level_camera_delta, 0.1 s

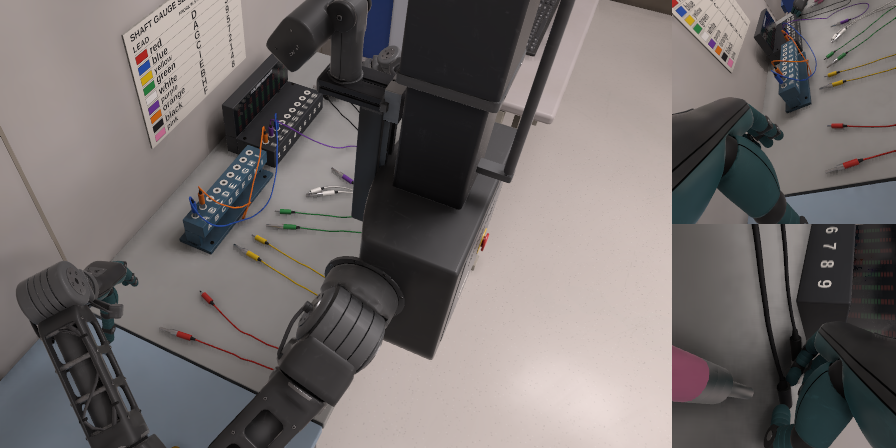R 30 1145 1546, -45 62 65, -82 0 -57, 12, tips 18 28 106, 17 67 108, 6 43 74, -10 40 66. L -350 922 589, 0 100 0, -10 0 -100, 96, tips 15 12 123, 21 -106 124, 4 -106 125, -13 -107 122. Base. Camera 1148, 3 76 65, 100 -3 0

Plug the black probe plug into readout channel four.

R500502499500500500499t500500500i500500500m500500500r500499500 L500500500
